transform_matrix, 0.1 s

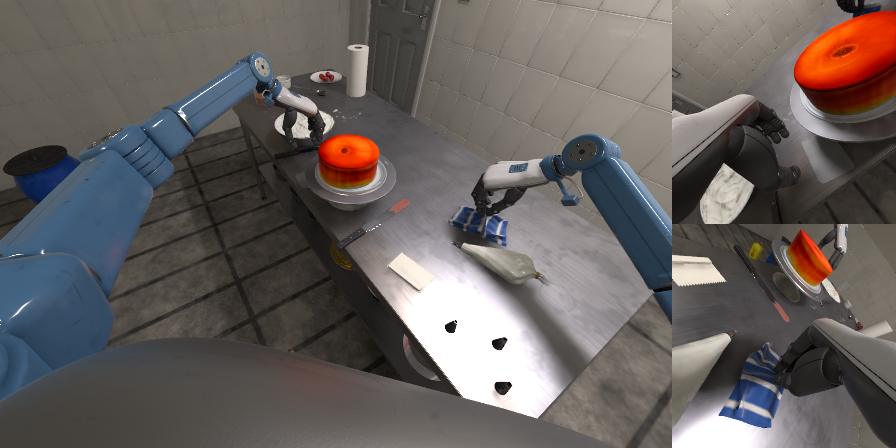R 808 -298 67, 12 -4 -99, 30 95 -1, 0, tips 21 57 177, 29 77 179, 5 74 179, -18 70 172, -39 73 155. L 949 331 131, 0 0 -100, -61 79 0, 60, tips 21 -26 176, 30 -107 178, 6 -107 178, -18 -108 173, -40 -111 155. Camera 137 19 653, 65 16 -75, 23 -97 0
right matrix: -0.946 0.301 0.118 0.808 0.298 0.954 -0.044 -0.298 -0.126 -0.007 -0.992 0.067; gripper: 0.000; thumb: 0.021 0.057 0.177; index: 0.029 0.077 0.179; middle: 0.005 0.074 0.179; ring: -0.018 0.070 0.172; little: -0.039 0.073 0.155
left matrix: -0.795 -0.607 0.001 0.949 -0.607 0.795 0.000 0.331 -0.001 -0.001 -1.000 0.131; gripper: 0.060; thumb: 0.021 -0.026 0.176; index: 0.030 -0.107 0.178; middle: 0.006 -0.107 0.178; ring: -0.018 -0.108 0.173; little: -0.040 -0.111 0.155

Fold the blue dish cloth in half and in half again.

right matrix: -0.941 0.301 0.155 0.812 0.297 0.954 -0.053 -0.299 -0.164 -0.004 -0.986 0.082; thumb: 0.024 0.086 0.167; index: 0.028 0.061 0.173; middle: 0.006 0.065 0.174; ring: -0.018 0.071 0.172
left matrix: -0.795 -0.607 0.002 0.949 -0.607 0.795 0.000 0.331 -0.001 -0.001 -1.000 0.131; gripper: 0.061; thumb: 0.021 -0.025 0.176; middle: 0.006 -0.107 0.179
